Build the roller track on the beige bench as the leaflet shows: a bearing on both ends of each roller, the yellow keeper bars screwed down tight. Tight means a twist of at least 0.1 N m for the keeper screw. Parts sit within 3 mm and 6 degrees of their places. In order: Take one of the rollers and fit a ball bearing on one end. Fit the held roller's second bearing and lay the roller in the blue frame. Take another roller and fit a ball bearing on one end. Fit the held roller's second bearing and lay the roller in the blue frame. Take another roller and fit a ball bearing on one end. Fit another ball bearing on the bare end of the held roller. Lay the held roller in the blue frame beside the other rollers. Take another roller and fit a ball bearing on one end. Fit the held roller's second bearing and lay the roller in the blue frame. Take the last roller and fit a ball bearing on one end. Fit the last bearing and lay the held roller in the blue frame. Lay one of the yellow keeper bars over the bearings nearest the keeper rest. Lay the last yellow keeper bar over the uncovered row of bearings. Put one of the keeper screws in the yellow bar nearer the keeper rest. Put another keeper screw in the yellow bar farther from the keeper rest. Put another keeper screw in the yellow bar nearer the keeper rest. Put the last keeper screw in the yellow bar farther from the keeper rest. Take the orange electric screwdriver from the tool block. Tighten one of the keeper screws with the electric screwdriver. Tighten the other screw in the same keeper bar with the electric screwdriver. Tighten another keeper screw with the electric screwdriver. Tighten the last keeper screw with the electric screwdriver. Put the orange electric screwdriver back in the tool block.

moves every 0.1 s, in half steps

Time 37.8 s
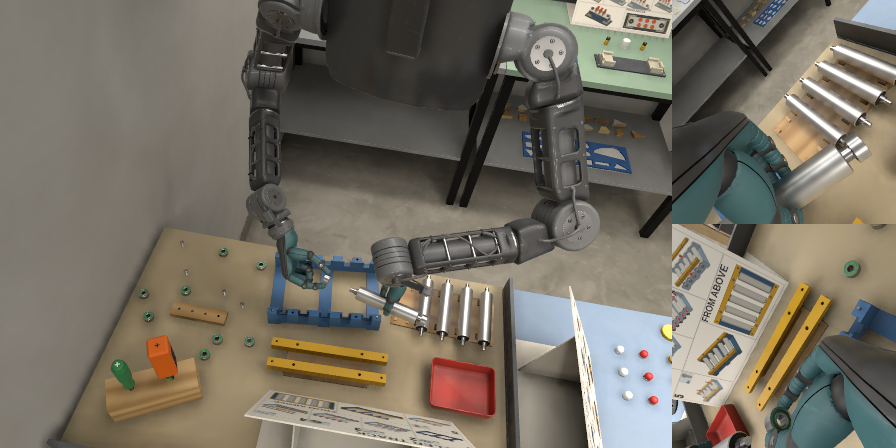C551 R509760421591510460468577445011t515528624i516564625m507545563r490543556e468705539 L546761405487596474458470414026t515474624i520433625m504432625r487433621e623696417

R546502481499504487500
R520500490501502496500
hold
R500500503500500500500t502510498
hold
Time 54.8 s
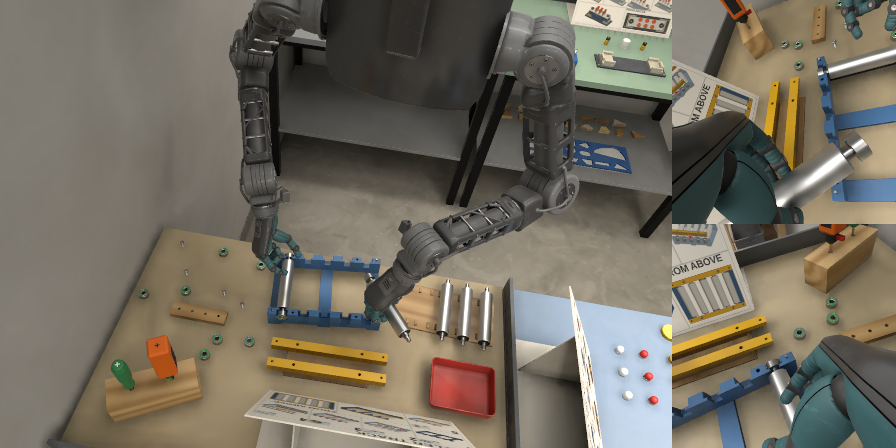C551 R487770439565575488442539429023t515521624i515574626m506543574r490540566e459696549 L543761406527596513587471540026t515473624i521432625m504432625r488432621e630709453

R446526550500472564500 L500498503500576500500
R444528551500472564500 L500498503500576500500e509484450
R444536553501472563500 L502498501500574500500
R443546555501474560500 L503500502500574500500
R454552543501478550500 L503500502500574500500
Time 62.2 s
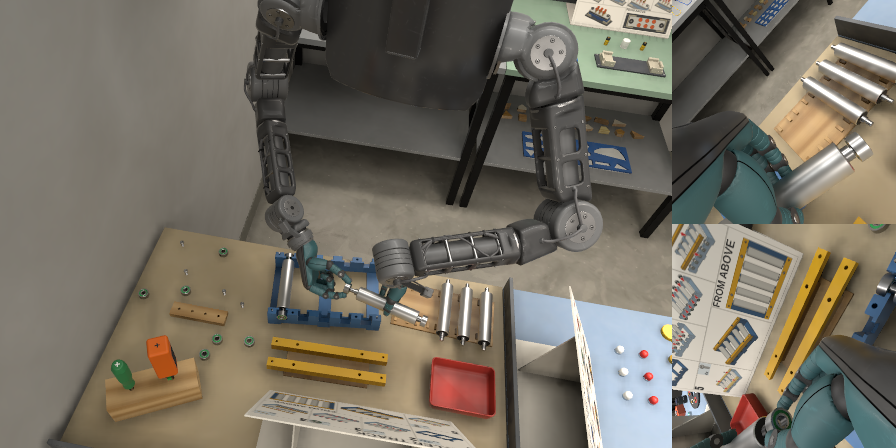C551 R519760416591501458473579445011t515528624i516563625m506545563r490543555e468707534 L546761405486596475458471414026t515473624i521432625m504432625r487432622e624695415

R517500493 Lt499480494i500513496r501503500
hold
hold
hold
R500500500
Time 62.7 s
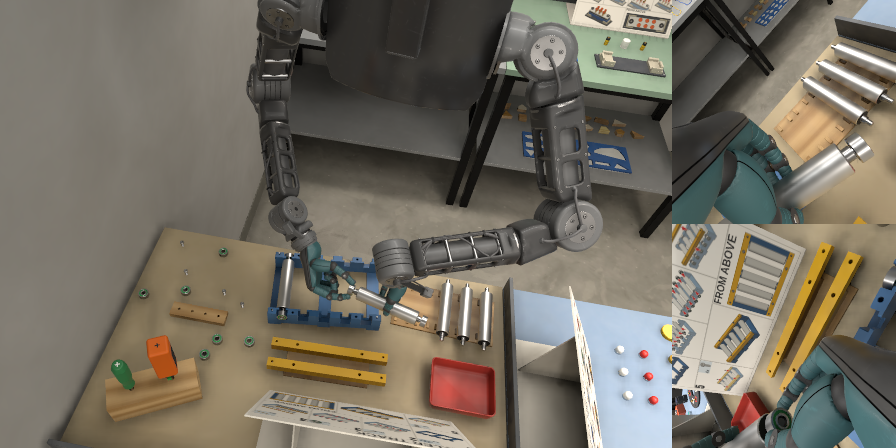C551 R521760415591501458473579445011t515528624i516564625m506545563r490543555e470708533 L546761405485596475458471414026t515474624i522433625m504432625r487432622e624695415

Rt502511497i501489497
Rt501506499i500494499 Li499513496m501507498r500504499
Rt500499500i501500500
Rt500497500i501502500
Rt500496500i501504500
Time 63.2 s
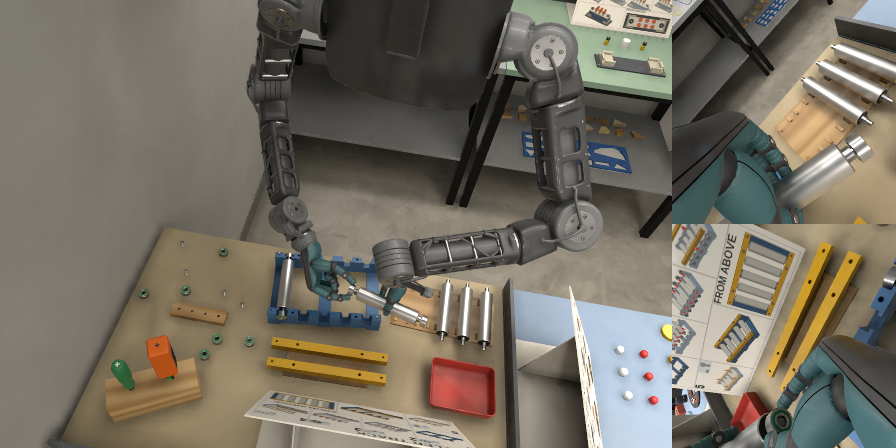C551 R521760415591502458473579445014t515526624i516566626m506545563r490543555e470708533 L546761405486596475458471414026t515474624i521433625m504432625r487432622e624695415

Rt500493500i500508500m500499503r500499502
Rt500495500i499508499m500500506r500499505
Ri499505499m500500506r500499505
Ri499501500m500500506r500499505
R489502505m500499505r500499505
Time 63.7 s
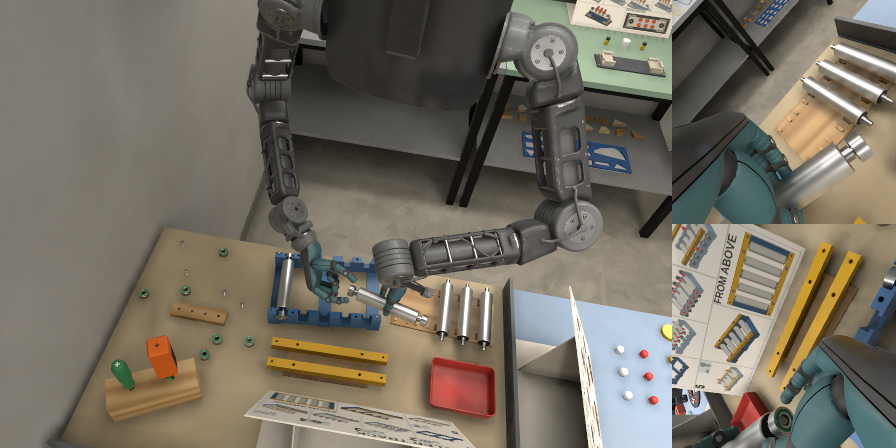C551 R521760415591501458473579445023t515521624i515574625m506544571r490542562e470708533 L546761405486596475458471414026t515474624i521433625m504432625r487432622e624695415

R468502514m500499504r500499504 Lt500479494
R436502523503500507500m500500502r500499503
R410502529506496522500m500500501r500499502
R393506529509492536500 L489500505503494502500
R384512524512492545500m500500501 L474506516506480505500
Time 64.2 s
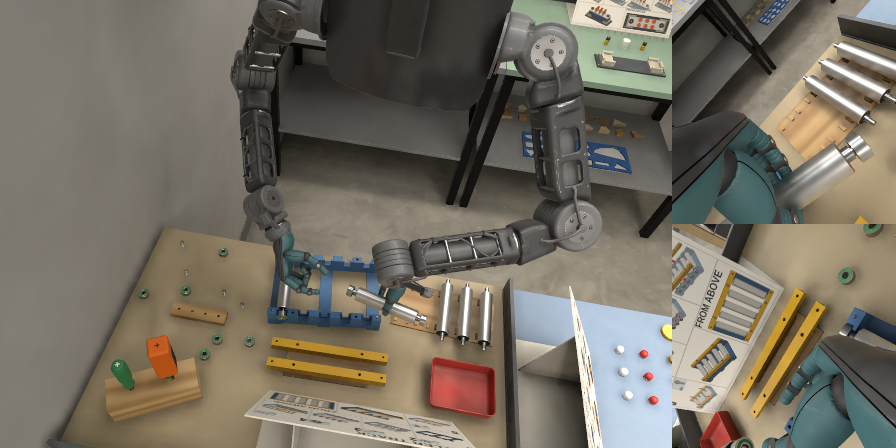C551 R502762422590519461461576448023t515521624i515573626m506543574r490540566e460703538 L544761406485596476461472412026t515474624i521433625m504432625r487432622e624695416

R380516522512490551500 L457510528511464505500
R380520519515490555500 L447514536514450508500
R381520518516490556500 L441514537517442510500
R385520516517490559500 L443514538517438510500t501478494
R385520516517488562500 L444514536517438510500
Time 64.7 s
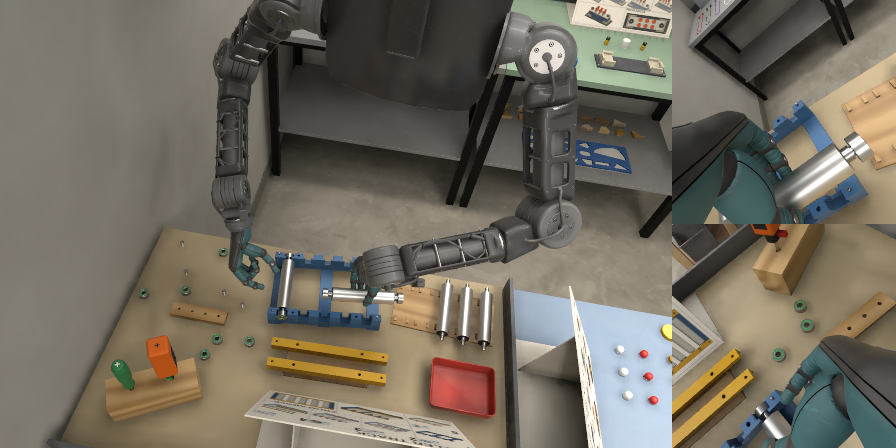C551 R471768427572564474433556452023t515521624i515573626m506543574r490540566e450698540 L531765415489598482507483402026t515474624i521433625m504432625r487433622e618702423

R387522517517488562500 L445514535517438510500
R385522516515490561500 L449514532519438511500
R389524516517490559500 L451512534519438511500e500528562
R389524516516490556500 L452512532516438512500
R388526518516490556500 L449512532516436512500
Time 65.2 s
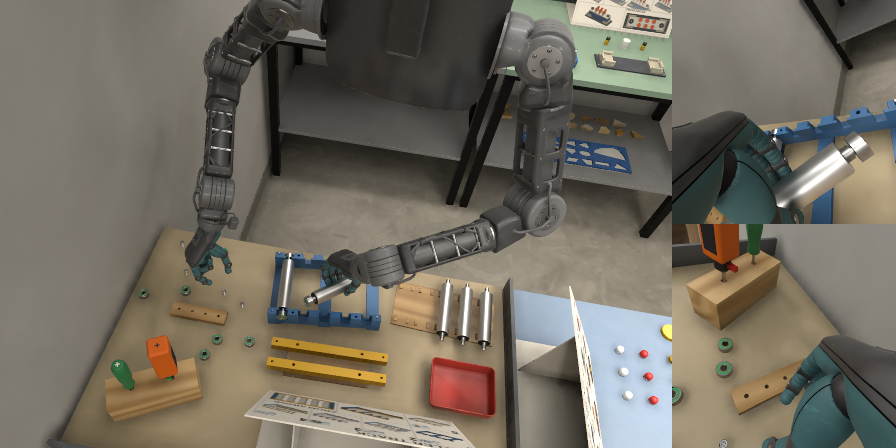C551 R440775432532594490416523451023t515521624i515573626m506543574r490540566e444696537 L518769424488599492559500419026t515474624i521433625m504433625r487433622e617709436

R391532517514490552500 L449514532517436510500
R402540516513492547500e492506480 L450514535517438510500
R425548512509494536500 L448516534516438512500
R458550507505496524500 L447518536516438512500
R488540503503498512500 L449526537517438510500
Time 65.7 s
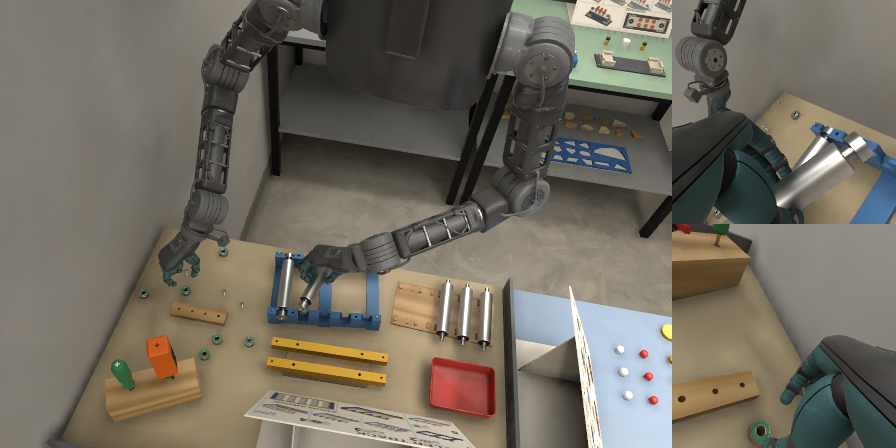C551 R420786435501600500415501447023t515521624i515573626m506543574r490540566e444698532 L505773433482598499591517463026t515474624i521433625m504433625r487433622e615714455

R498520499 L450536535516442509500e478508571
L460542528511452508500e480504552
R501500498 L477546515505470506500e482502532
L493536507502486504500
L500518500t502478493i499512496m500506498
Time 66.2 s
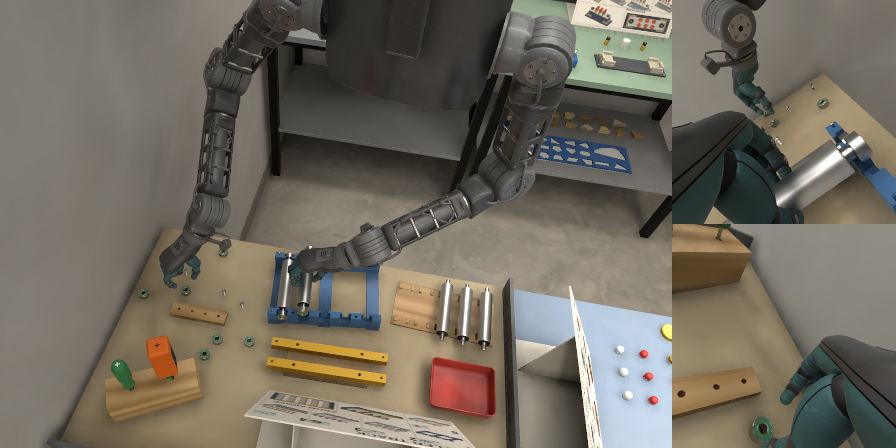C551 R420788435500600500415500447023t515521624i515573626m506543574r490540566e445699531 L498783438477597501597523493026t515474624i521433625m504433625r487433622e610715467

hold
hold
L498516503494498501500
L496534505490496500500
L498536506491496499500
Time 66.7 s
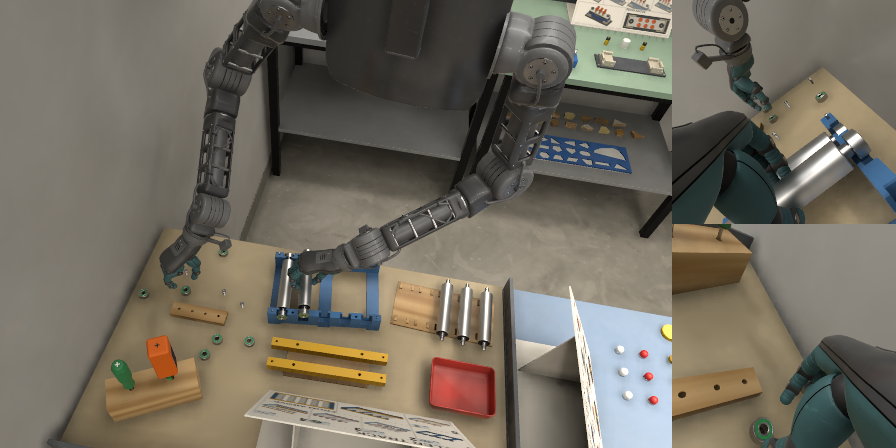C551 R420788435500600500415500447023t515521624i515573626m506543574r490540566e445699531 L497788439477597496597523494026t516474624i521433625m504433625r487433622e610715468

L500526500
L501518498
L500516500
L499510502
hold
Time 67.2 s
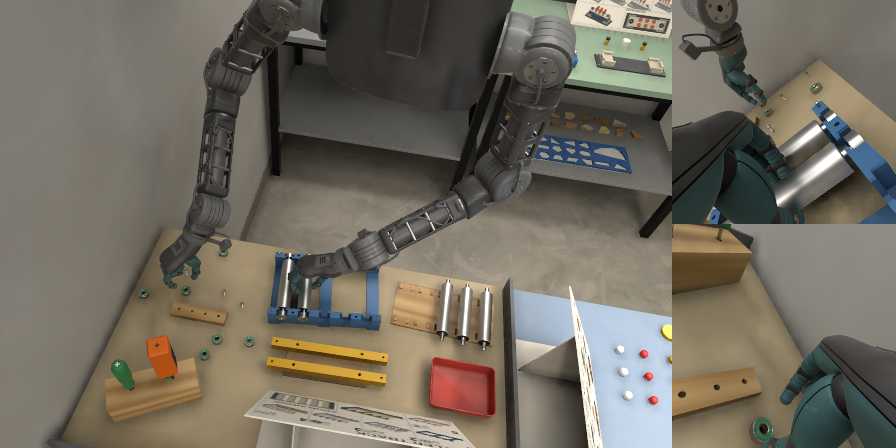C551 R420788435500600500415500447023t515521624i515573626m506543574r490540566e445699531 L498792439477597495597523494026t515474624i521433624m504433625r487433622e608715467

hold
Lt501483496i500509498m500504499
L503496500t500494499i500503500m500502500r500501500
L506472499t500501500i500499500m500499500r500499500
L514446498t500503500i500497500m500497500r500497500
L545432493501502496500m500497499r500497500
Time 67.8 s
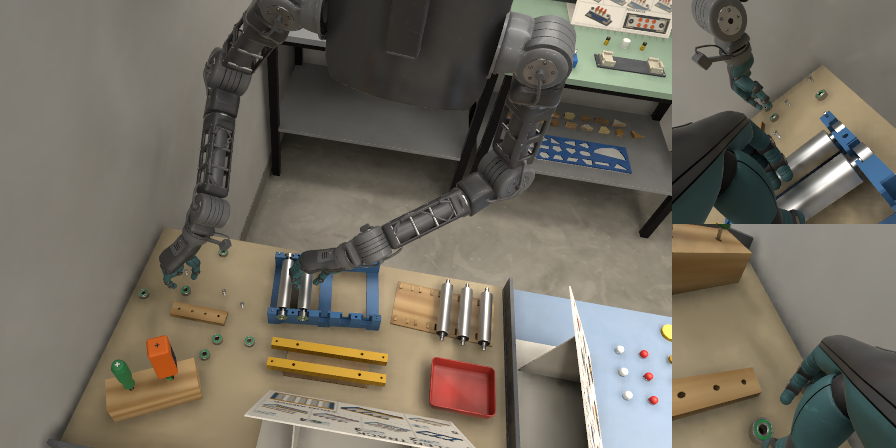C551 R420788435500600500415500447023t515521624i515573626m506543574r490540566e445699531 L499785438477597495597523494031t515477625i521431625m504431626r487432622e611715469

L583440488500504490500t500503500m500497500r500495500
L611462487501506486500
L622484485500506483500t500501500i500499500m500499500
L625496484501506481500
L625498484501506481500
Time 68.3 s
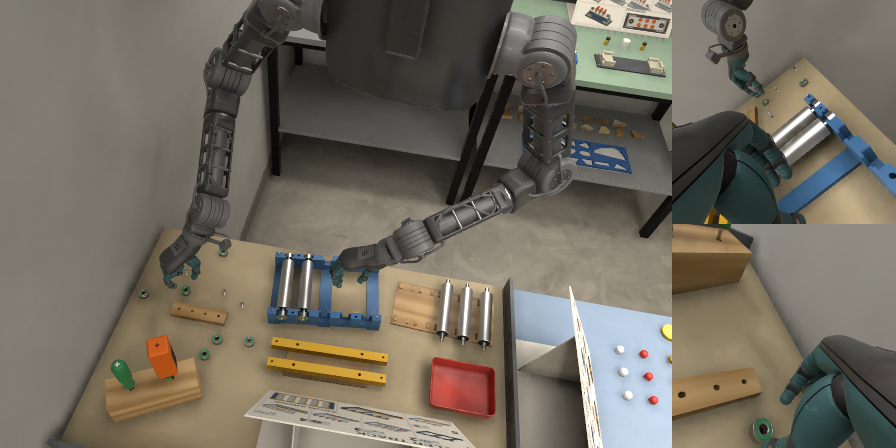C551 R420788435500600500415500447023t515521624i515573626m506543574r490540566e445699531 L528778435490599496599509489035t515479625i521429625m504428625r487427622e633709468

L625498484500508480500
L626500483501508478500
L626500483501508478500
L625500484501508478500e574444480
L627500485501508481500e573440481
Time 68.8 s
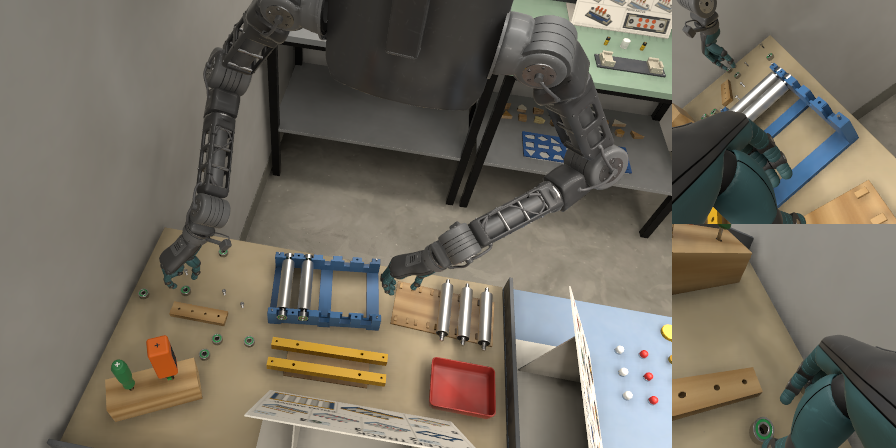C551 R420788435500600500415500447023t515521624i515573626m506543574r490540566e445699531 L561777430508600496598492482035t515479625i521429625m504428625r487427622e654697462

L624500486501506481500
R500500500 L621506484500506483500
L609514485501506486500
L577528489500504490500
L541536495500502493500
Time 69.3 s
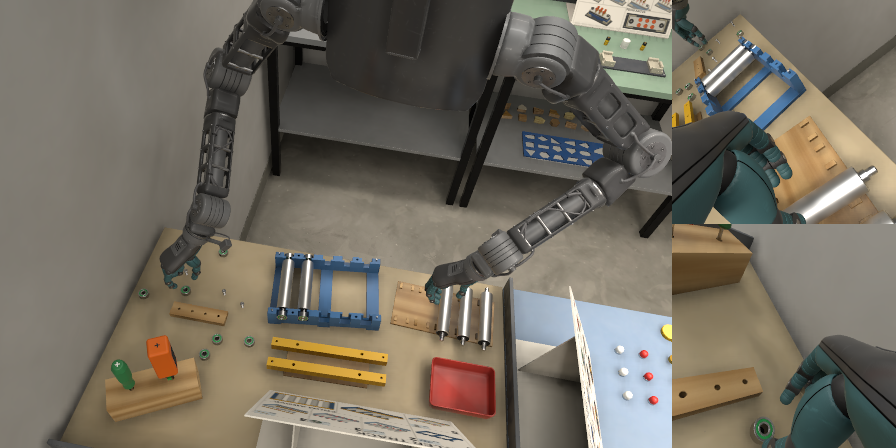C551 R420788435500600500415500447023t515521624i515573626m506543574r490540566e445700531 L587781427519598495596480478035t515479625i521429625m504428625r487427622e667682457

L512528501
hold
hold
hold
L500500500
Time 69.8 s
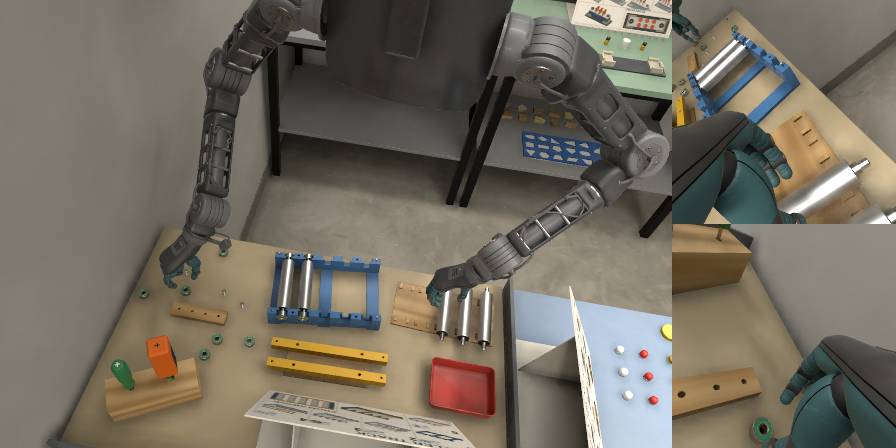C551 R420788435500600500415500447023t515521624i515573626m506543574r490540566e445700531 L588783427520598495595479478035t515479625i521429625m504428625r487427622e667683457

R500510500 L500510500t500502500i500497501m500498500r500498500
R498526499 L501530498
R500538497 L500546500m500498500
R498540499 L500552500i500499500
R500534500 L500544500
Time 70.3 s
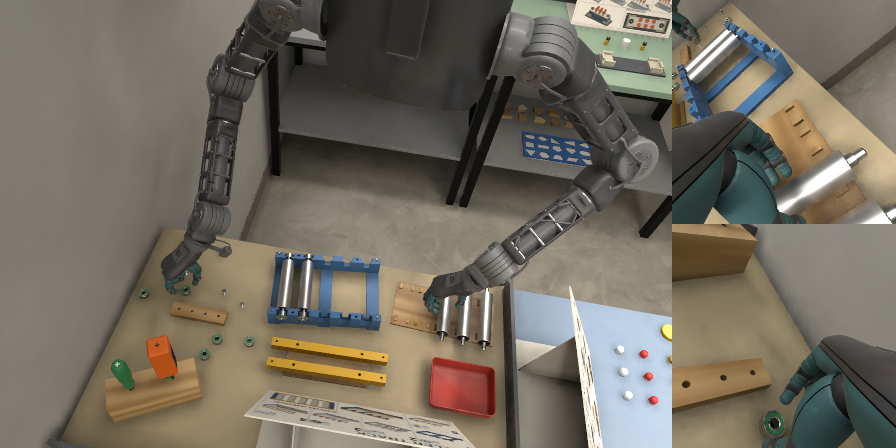C551 R420795435500600500415500447023t515521624i515573626m506543574r490540566e447702529 L588792427520598496595479478039t515480625i521426626m504426625r487425622e663687457

R500526500 L500532497
R501516498 L498518499
L500510500
L502502501
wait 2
Rt500504500i500494500 Lt500495500i500506500m500505500r500506499
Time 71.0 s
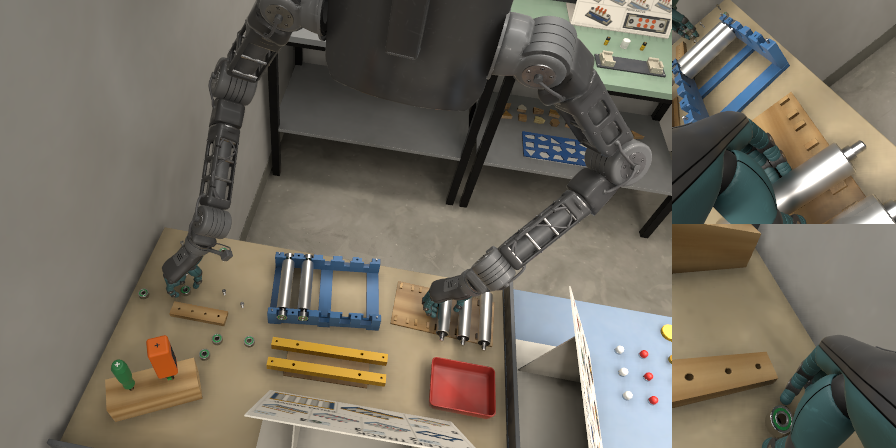C551 R420798435500600500415500447023t515521624i515573626m506543574r490540566e449703527 L588796426520598495595479478039t515480624i521426626m504426625r487425622e661690457

hold
Rt500504500 Lt500495500i500506500m500505500r500506500
Rt500504500i500493499 Lt500495500i500501500r500502500
Lm500500499r501499500
Rt500503500i500494500 Lt500496499i500505499m500502499r501502500
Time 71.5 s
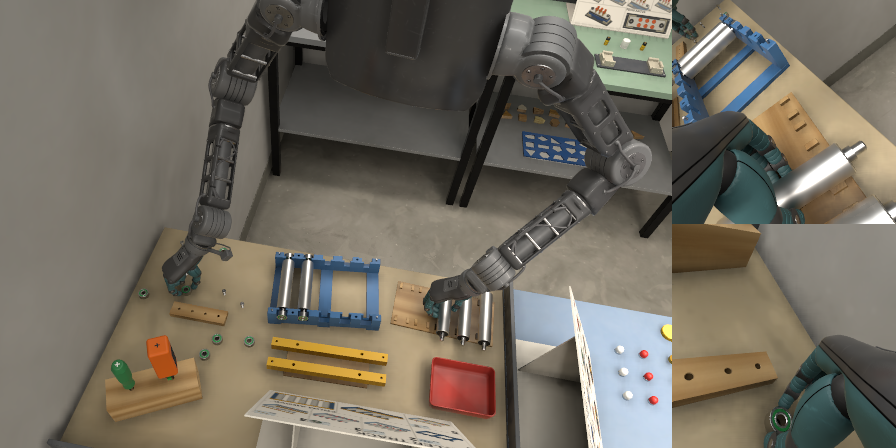C551 R420798435500600500415500447013t515526624i515566625m506543574r490540566e449703527 L588796426520598495595479478029t515474625i521430626m504430626r487430622e661690457

Rt500503500i500498500 Lt501488496i500511497m500505498r501503499
Rt500502499 Lt502480494i499515496m500508498r500504499
Rt500506499i501494498m500500498r500500498 Lt502478493r500504499
Rt501510498i502489497m500500497r500500497 Li499514496
R500498500t501510498m500500497 L500498500
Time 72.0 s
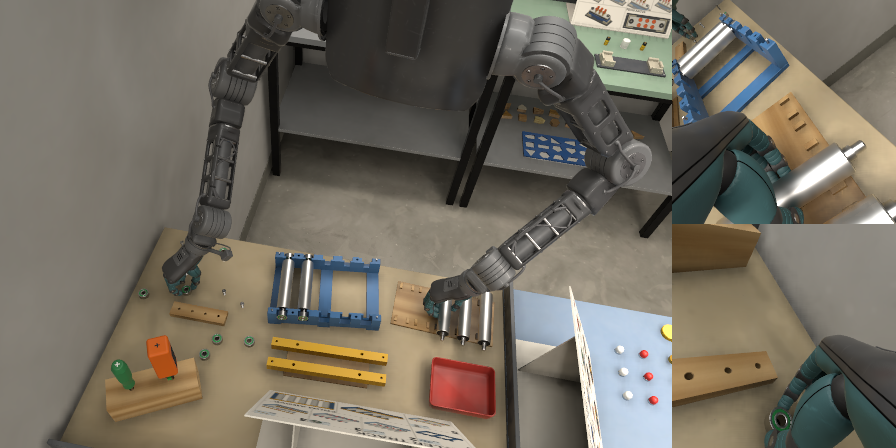C551 R420798435500600500415500447011t515528624i515564625m506543572r490540564e449703527 L588796427520598495595479478026t515473624i520432625m504432625r488432621e661690457

R500482500t501511497i502489497m500500497r500500497 L501484498
R500460500500500497500i501489497m500500497r500500497e479482515 L501464498500498500500
R501430498497502488500m500500497e462464529 L497436498500490500500e524470508
R511406495493504473500m500500497r500500497 L490414497501478498500e529466514
R542404493489506460500 L474404488502460497500e521478522
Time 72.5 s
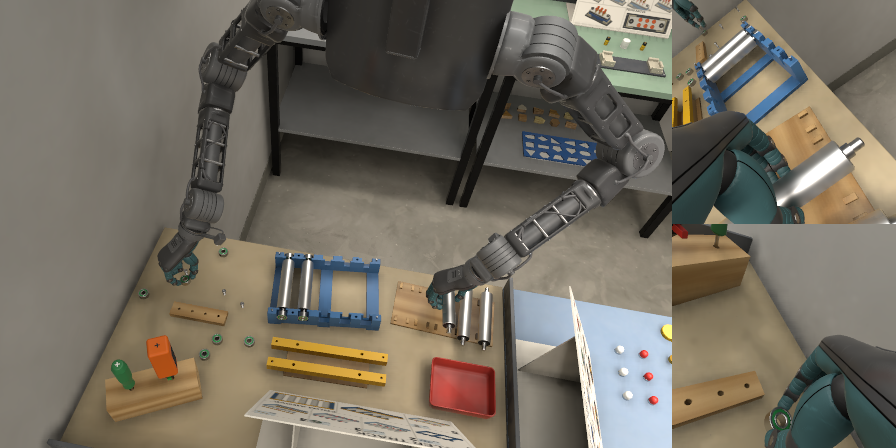C551 R422782435512599496415509448011t515528624i515564625m507544568r490540560e442697532 L587782426521598498597479488026t516473624i520432625m504432625r488432621e666685459

R577420489488508452500m500500497r500501497 L456408478502444497500e501502533
R605446485486510448500 L439426468502434497500e470536545
R615464484487510443500m500500497r500501498 L427446464504432498500e443564548
R621474484485512439500 L421464460504432498500e418580545
R621478484483512438500 L419474459502434497500e403582538
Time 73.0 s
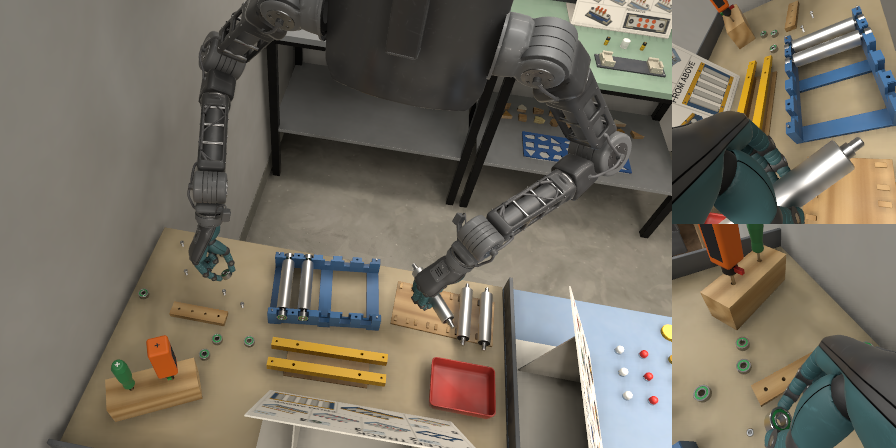C551 R451770431555581482423542453011t515528624i515564625m507544564r490541557e442694539 L570767418521597513588476541026t516473624i520432625m504432625r488432621e657694469

R622480482483512438500m500501499r500501499 L417478457504434495500e388576532
R623482483483510438500 L416478459504434495500
R625482481483510438500 L412478458502436497500t500479493i500514496
R626482483483512441500 L413478459502442497500
R626482483485512442500 L427482467502454497500
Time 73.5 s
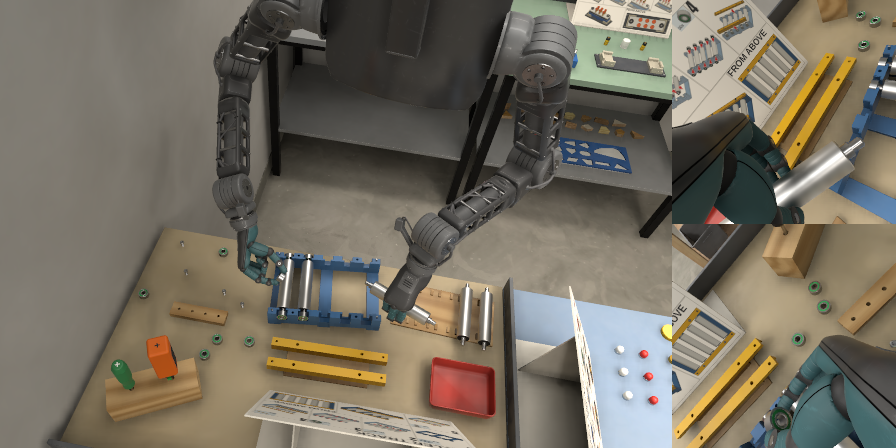C551 R484763425585540466448569451011t515528624i515564625m507545563r490542556e450697541 L548762408513596526553471580026t516473624i521432625m504432625r488432621e627711474

R626484483485510445500 L447486474500468497500e435520480
R624486479486508451500 L472492487498484499500e473508483
R618488474488508459500
R593492474493506473500
R566500481496502485500 L500500500
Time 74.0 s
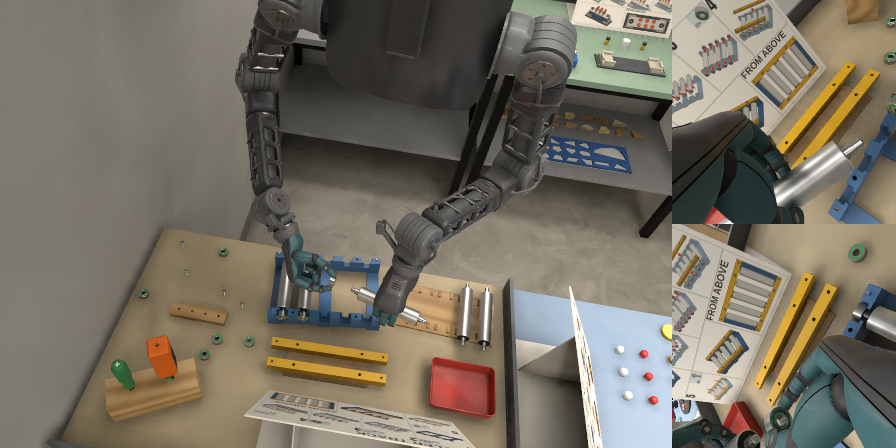C551 R512759419591505458471579446011t515528624i515564625m507545563r490542556e463704538 L543760406511596527544471585026t516473624i521432625m504432625r488432621e618713471

R532500486
R511500495500500497500
hold
hold
hold
R515500493
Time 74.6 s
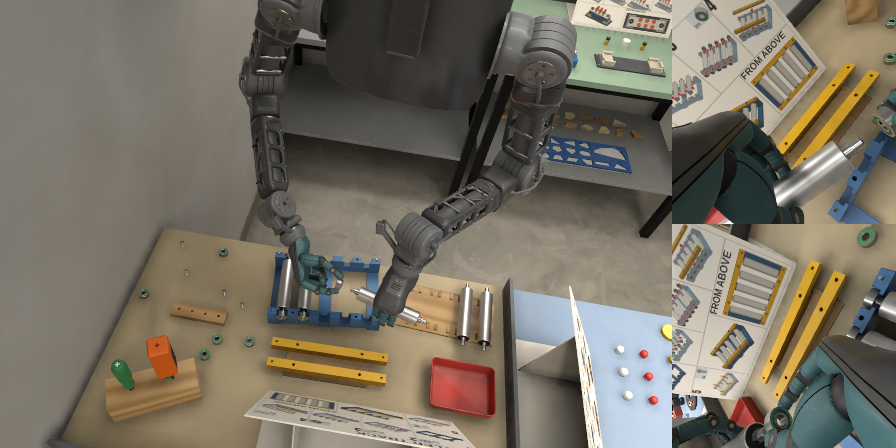C551 R514759418591503458472579446011t515528624i515564625m507545563r490542556e465706536 L543760406511596526544471585026t516473624i521432625m504432625r488432621e618713471

R531502488
R535500486
R525500489
R516500492
R516500492 Lt499479493m501506498r500503499
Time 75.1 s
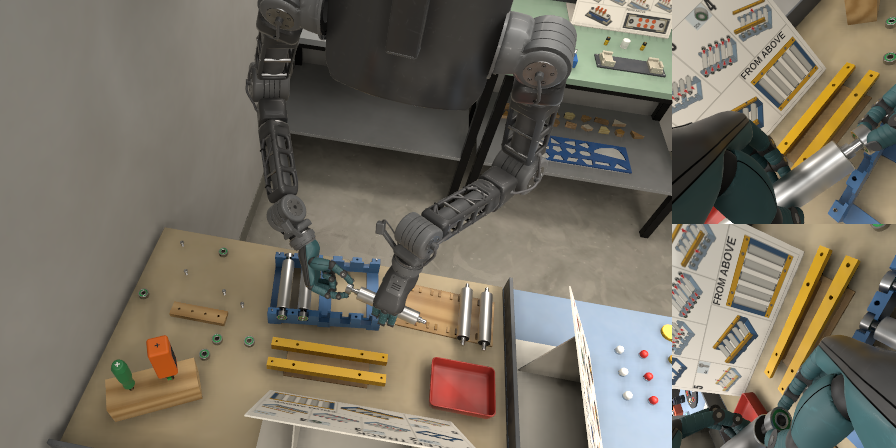C551 R520759416591503458472579446011t515528624i515564625m507545563r490542556e470708534 L543760406511596526544471585026t516473624i521432625m504432625r488432621e618713471

R511500495
hold
hold
R503500500
hold
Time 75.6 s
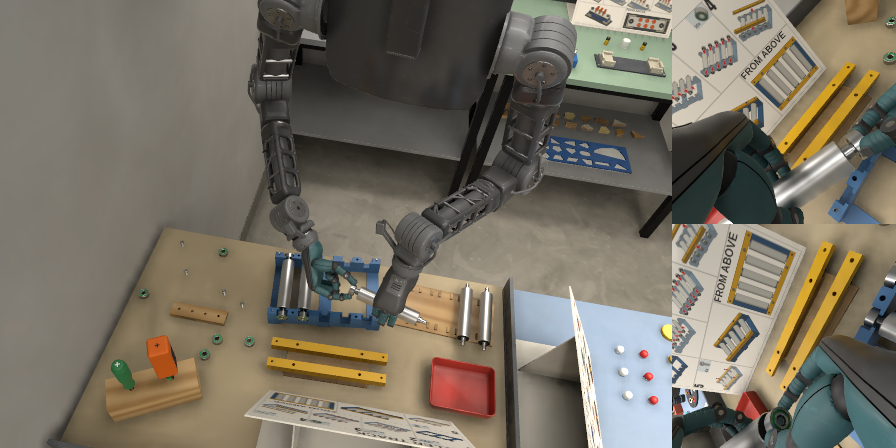C551 R522759415591503458472579446011t515528624i515564625m507545563r490542556e471708533 L543760406511596526544471585026t515473624i521432625m504432625r487432621e618713471

hold
hold
Rt500508499i501491498r500501500
Rt500503499i500497499r500501500
Rt500499500i500501500r500499500
Rt500497500i500503500r500499500
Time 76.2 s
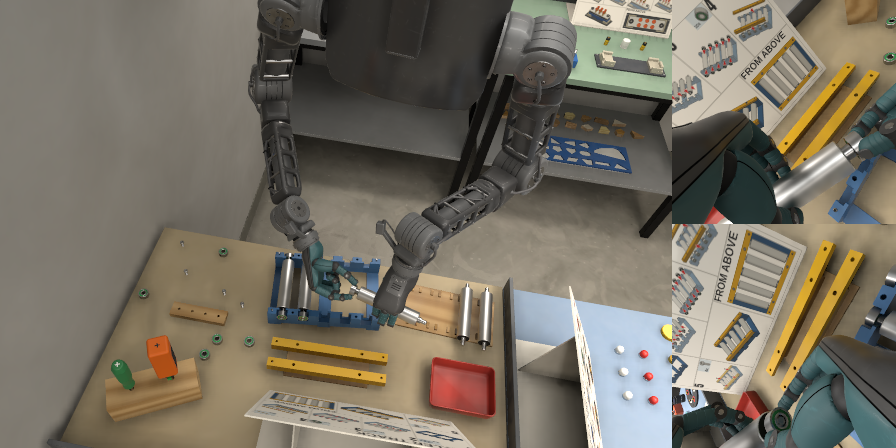C551 R522759415591503458472579446013t515527624i515565625m507545563r490543556e471708533 L543760406511596526544471585026t515473624i521432625m504432625r487432621e618713471

Rt500495500i500505500
Rt500492500i500508500m500500502r500499504
Rt500495500i500506500m500500506r500499505
Rt500498500m500500507r500499505
R497500500m500500506r500499506
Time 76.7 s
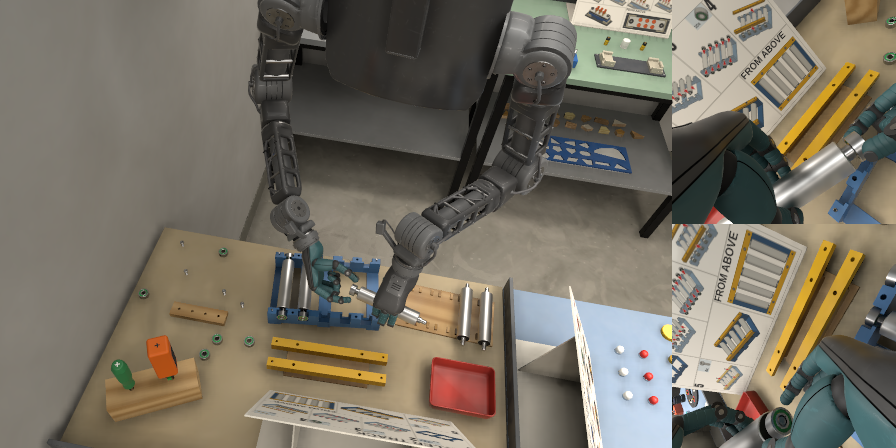C551 R522759415591503458472579446023t515520624i515573625m507544567r490541560e471708533 L543760406511596526544471585026t515473624i521432625m504432625r487432621e618713471

R480500508m500499505r500499505
R455500514499500504500m500499504
R428504514501492523500r500500502
R413508504503484544500 L500500500500502500500
R411512487503478557500 L498500499500516500500
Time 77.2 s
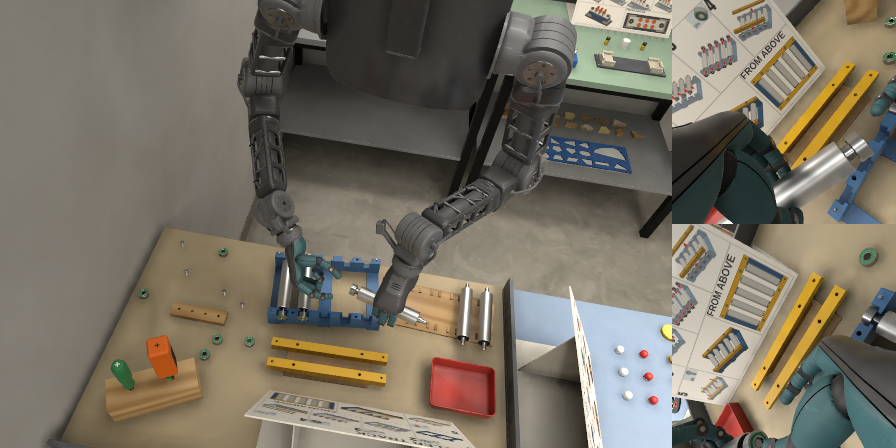C551 R510761418591517463464575445023t515521624i515573625m507543574r490540566e463706535 L543760406511596526545471585026t515473624i521432625m504432625r487432621e618713471

R418518477503478561500 L500500500501534498500
R428520470504476562500 L500498500501552498500
R433522469506476564500 L500498500500566500500
R437522467506476564500 L500498500499572502500
R441524469504476562500 L499498502498574499500
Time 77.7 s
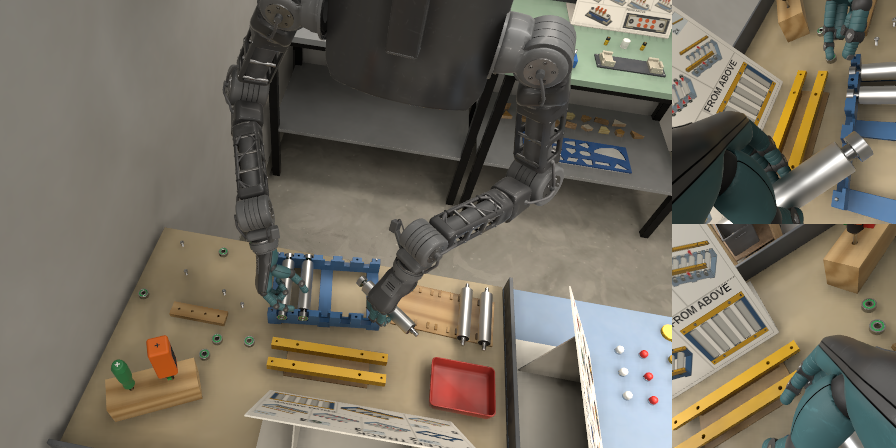C551 R490768412574564482441551437023t515521624i515573625m507543574r490540566e456707525 L543761406523596518577471556026t515473624i521432625m504432625r487432621e626712460

R442524468503476564500 L499498502498574499500
R440524467503478564500 L499498502500576500500
R442528468503478564500 L500500503500576500500
R442532468504476562500 L500500503500574500500
R441540469505476561500 L500500503500574500500
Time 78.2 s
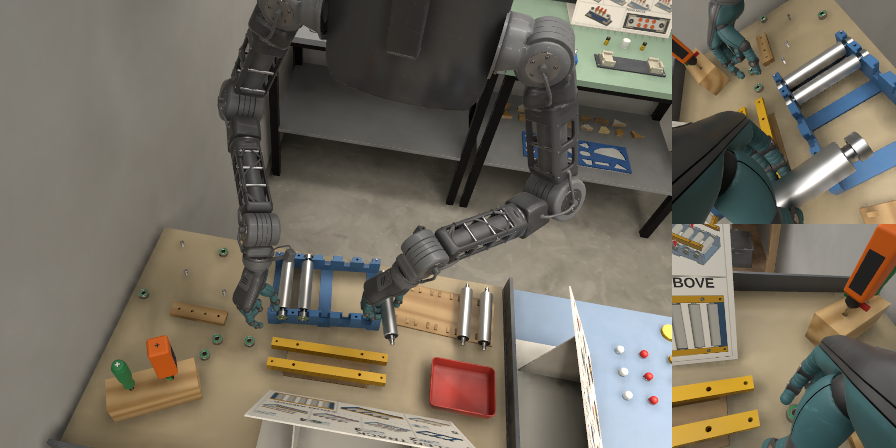C551 R473776404531595496436518425023t515521624i515573625m507543574r490540566e454709513 L543761406530596499595470497026t515473624i521432625m504432625r487432621e631707445

R445546470503480557500 L503498502499574502500
R464552481502486541500 L505498504499574502500
R486548492501490526500 L502498504500574500500e492488460
R496530499501496513500 L502500501500574500500
L502500501499576502500t501479494r500503499
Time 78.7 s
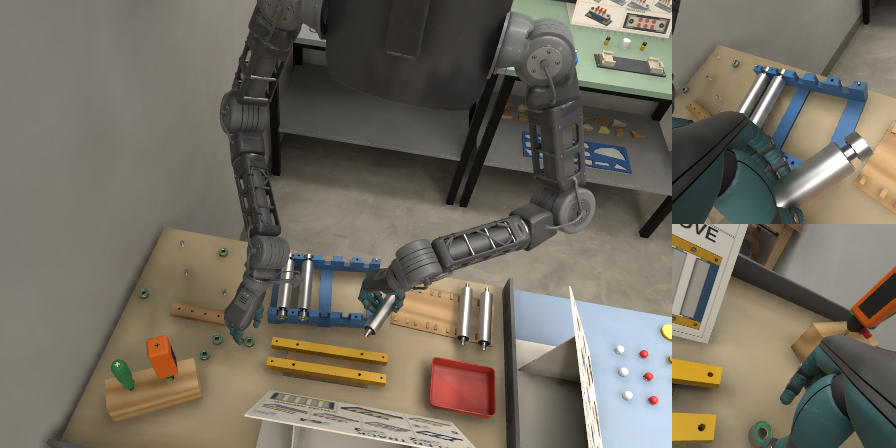C551 R464787400500600500442500418023t515521624i515573625m507543574r490540566e457710505 L544761406522596481574471440026t515473624i521432625m504432625r487432621e630704434

R500502500 L506500502499576502500
L504498501500574500500
L504498501500574500500
L504498501499574502500
L504500501499574502500
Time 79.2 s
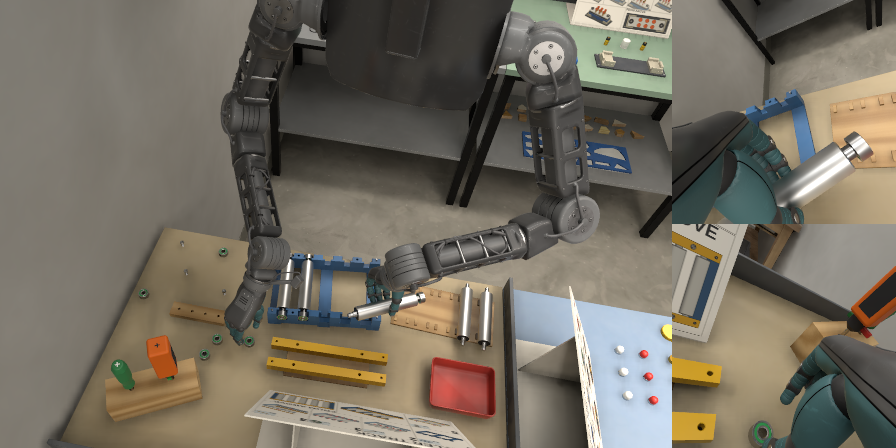C551 R464787400500600500442500419023t515521624i515573625m507543574r490540566e457710505 L545761406504596471522471407026t515473624i521432625m504432625r487432621e627700424

L506500499500574500500
L504500498500572500500
L504498498502568501500
L504500498502554501500
L504498498500538500500
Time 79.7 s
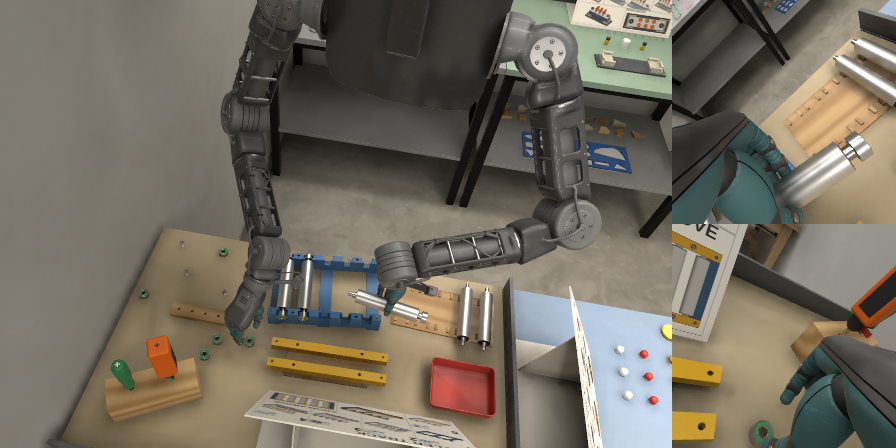C551 R464787400500600500442500419023t515521624i515573625m507543574r490540566e457710505 L545761405487596475466471410026t515473624i521432625m504432625r487432621e624696417

L503498500500520500500e496502499
hold
hold
L500500500
hold
R500510500
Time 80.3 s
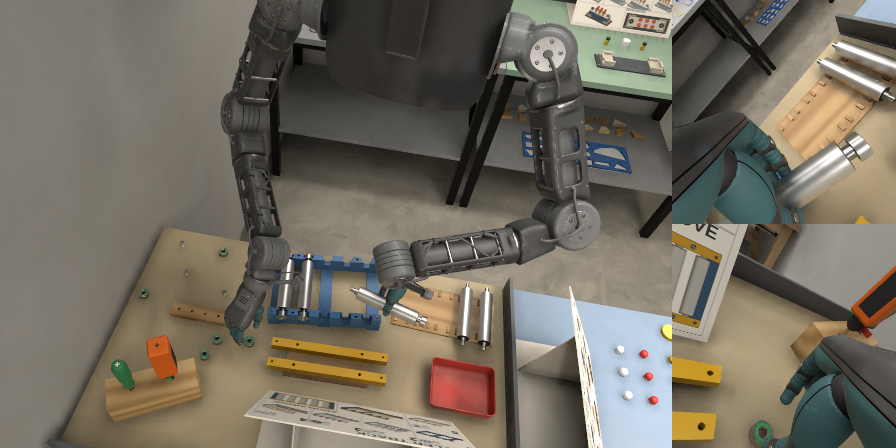C551 R464787400500600500442500419023t515521624i515573625m507543574r490540566e457710505 L545761405484596476459471414026t515473624i521432625m504432625r487432621e624696417

R499526502e500500493
R499538502
R499540502
R500534500
R500526500
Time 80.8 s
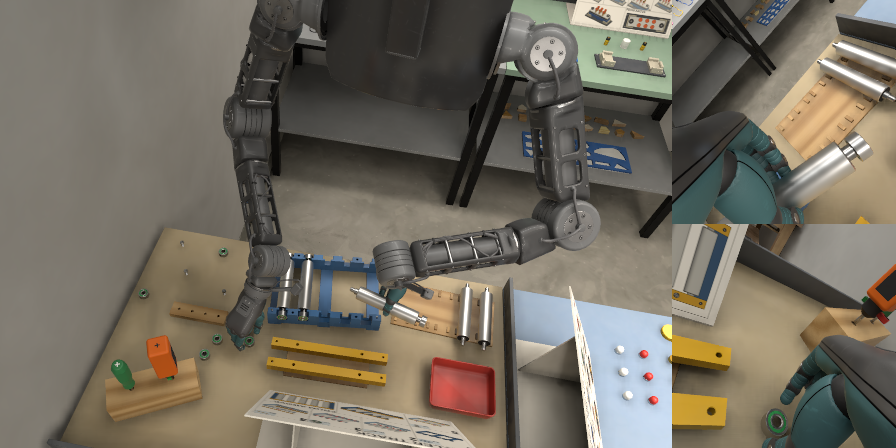C551 R464796400500600500442500419023t515521624i515573625m507543574r490540566e459711503 L545761406484596476459471413026t515473624i521432625m504432625r487432621e624696417

R500516500
R500508500
hold
hold
Rt500505500i500495500
hold
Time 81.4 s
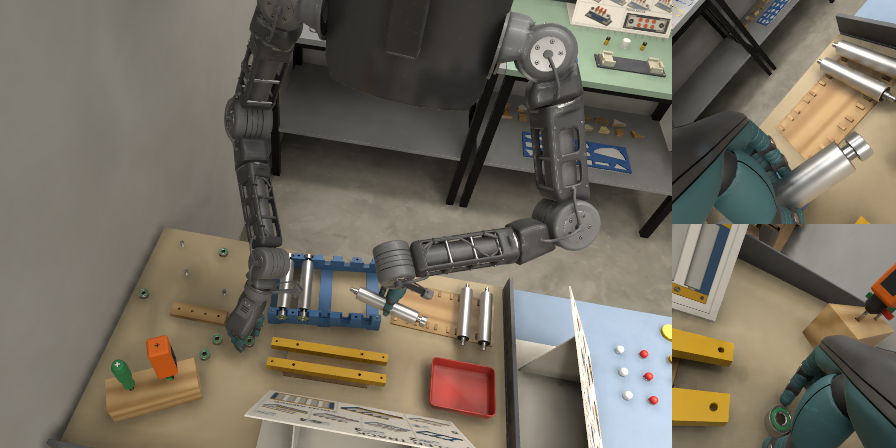C551 R464798400500600500442500419019t515523624i515571625m507543574r490540566e459711502 L545761406484596476459471413026t515473624i521432625m504432625r487432621e624696417

Ri500495500
Rt500504500i500495500
Ri500495500
Rt500503500i500495500
Rt500504500
Rt500503499i500496499
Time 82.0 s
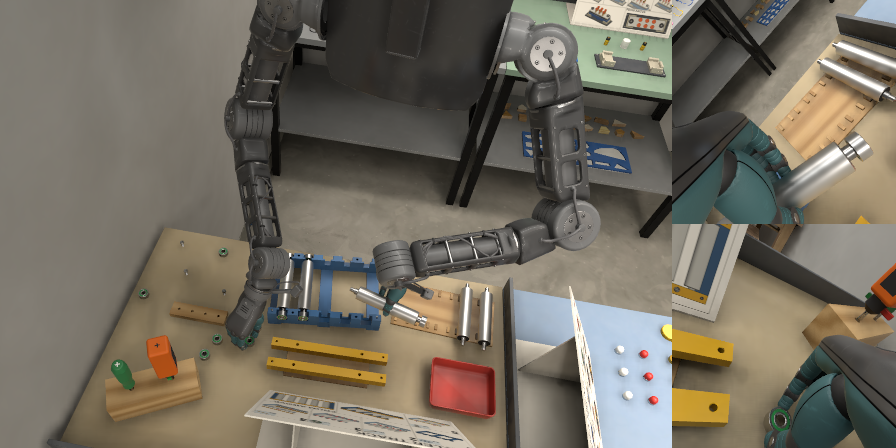C551 R464797400500600500442500419012t515527625i515565626m507543574r490540566e459711502 L545761405484596476459471413026t515473624i521432625m504432625r487432621e624696417

Rt500507498i501492497m500500498r500500498
Rt501511497i502488496m500500497r500500497
R500496500m500500497
R500480500t501512497m500500497r500500497
R500456500500500497500m500500497r500500497
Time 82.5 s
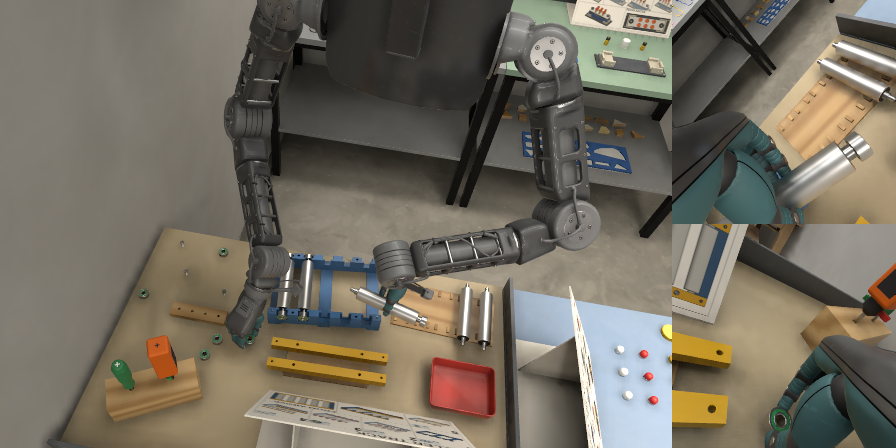C551 R464795401500600500442500419011t515528624i515563625m507544570r490540562e459711502 L545761406484596476459471413026t515473624i521432625m504432625r487432621e624696417

R496426499498508479500m500500497
R493404500498516459500m500500497r500500497e451480531
R496396502497520443500e445474535
R509400509496522438500m500500497r500501497e455476539
R529418521495524435500
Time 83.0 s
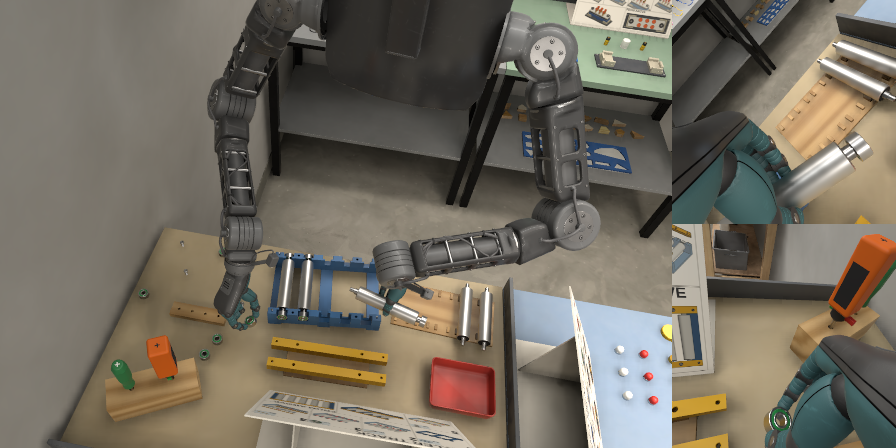C551 R466771402539592494435522427011t515528624i515564625m507544566r490541558e449707511 L545761405484596476459471413026t515473624i521432625m504432625r487432621e624696417

R548438532496524433500m500500497r500501498
R562462540498524434500
R570478543497524436500 L500498500
R575490547495524435500m499501499r500501499
R578494549495524435500
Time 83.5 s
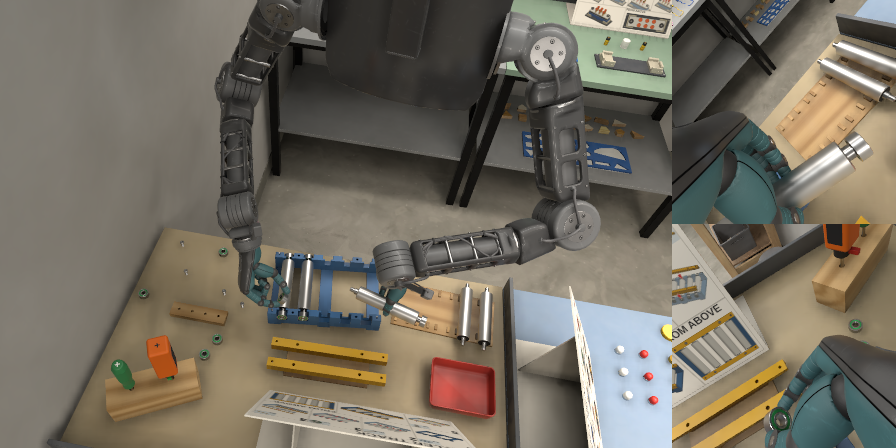C551 R484763412579557478444556439011t515528624i515564625m506544563r490542556e452705525 L545761406484596476459472413026t515473624i521432625m505432625r487432621e624696417

R581494549495524435500
R586492548494524436500
R593494542496522438500
R598496532497520443500
R585498509498516459500
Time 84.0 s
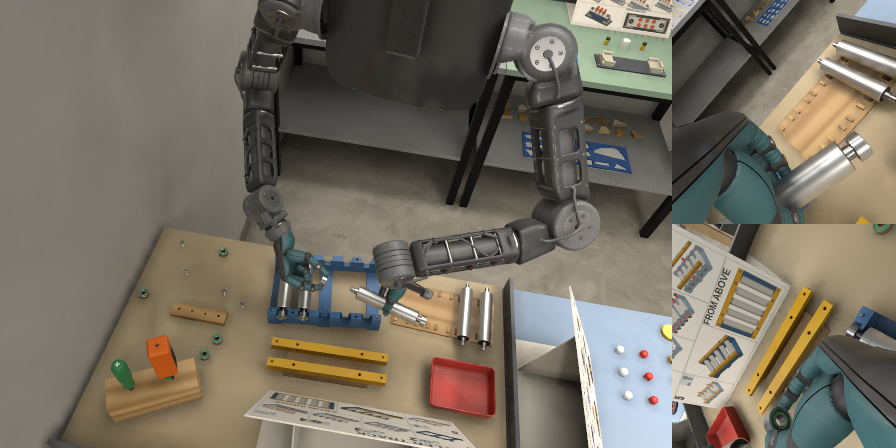C551 R508759421591509460468577445011t515528624i515564625m506545563r490542556e463704538 L545761406484596476459472413026t515473624i521432625m505432625r487432621e624696417

R564500494499508477500
R531500491
R511500495
R502500501500500500500
R500500500
